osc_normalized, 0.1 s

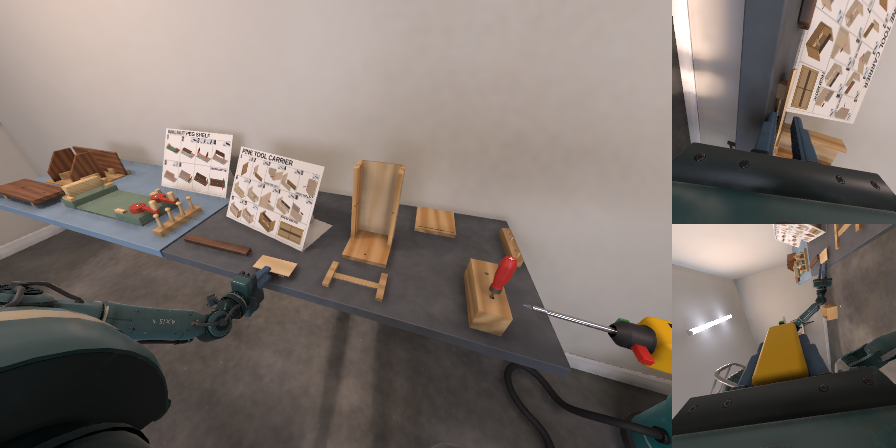R 377 -265 301, 1 100 0, 0 0 -100, 42. L 498 427 22, 98 6 -17, 17 1 98, 20. Base. Head 23 34. Camera 111 34 556, 76 32 -57, 39 -92 0

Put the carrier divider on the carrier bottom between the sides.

[0.000, 0.000, 0.000, 0.000, 0.000, 0.000, 0.42, 0.011, -0.001, 0.000, 0.000, 0.000, 0.000, 0.63, 0.000, 0.000, 0.000, 0.000, 0.000]
